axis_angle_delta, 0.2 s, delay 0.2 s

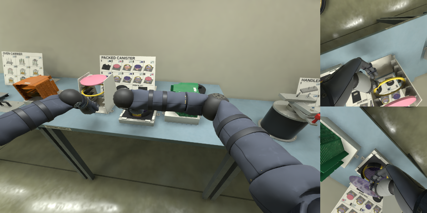R 665 -91 160, 92 -37 -13, -12 5 -99, 0, tips 15 42 124, 23 53 125, 7 52 125, -10 42 56, -22 42 51. L 774 181 136, 99 -9 -14, 14 -1 99, 12, tips 15 -33 125, 24 -60 125, 6 -60 126, -10 -40 66, -21 -39 59. Base. Head -17 38. Camera 132 -25 528, 75 -23 -62, -29 -96 0

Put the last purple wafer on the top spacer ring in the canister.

right position: 1.5 3.8 -4.0; rotation: 0.28 0.55 -0.79 3.6; gripper: 0.0; thumb: 0.2 1.7 -0.7; index: -0.1 -0.7 -0.3; middle: -0.2 -0.7 -0.4; ring: 0.0 0.0 0.0; little: 0.0 0.0 0.0
left position: 0.0 0.0 0.1; gripper: 1.2; thumb: 0.0 0.0 0.0; index: 0.0 0.0 0.0; middle: 0.0 0.0 0.0; ring: 0.0 0.0 0.0; little: 0.0 0.0 0.0
base: 0.0 0.0 0.0
